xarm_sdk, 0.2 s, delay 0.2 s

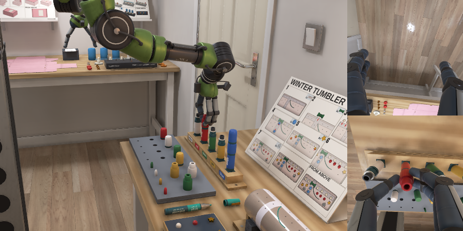R 544 -141 100, -1 0 -100, 8 -100 0, 16, tips 0 -17 144, 12 16 146, -12 16 146. L 253 741 238, 0 0 -100, -100 0 0, 126, tips 0 75 145, 12 -74 147, -12 -74 147. Base. Camera 22 -1178 519, 34 88 -33, 93 -36 2
right.set_servo_cartesian([544.4, -141.3, 99.9, 179.8, 0.3, 4.7])
right.set_gripper_position(106)
right.move_thumb(0.0, -16.8, 144.5)
right.move_index(11.5, 15.6, 146.3)
right.move_middle(-11.5, 16.5, 146.1)
left.set_servo_cartesian([253.3, 741.0, 238.1, 179.9, -0.1, -90.0])
left.set_gripper_position(850)
left.move_thumb(0.0, 75.2, 145.4)
left.move_index(11.5, -74.1, 146.5)
left.move_middle(-11.5, -74.1, 146.5)
base.move(0.0, 0.0, 0.0)

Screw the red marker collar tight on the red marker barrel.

right.set_servo_cartesian([544.6, -141.4, 100.3, 179.8, -0.1, -14.0])
right.set_gripper_position(6)
right.move_thumb(0.0, -7.8, 141.5)
right.move_index(11.5, 8.2, 143.6)
right.move_middle(-11.5, 7.5, 143.2)
left.set_servo_cartesian([253.2, 741.0, 238.1, 179.9, 0.0, -90.0])
base.move(0.0, 0.1, 0.0)
